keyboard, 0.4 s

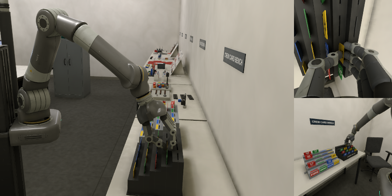R 83 418 921, 45 89 -4, 89 -46 -7, 0, tips 0 -13 176, 30 10 179, 0 10 179, -30 10 179. Base. Camera 567, 1 26 97, 100 -2 0

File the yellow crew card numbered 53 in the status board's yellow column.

> d2 r18 i1 j10 thumb 0 9 -5 index 0 -2 -2 middle 0 -3 -3 ring 0 -5 -3
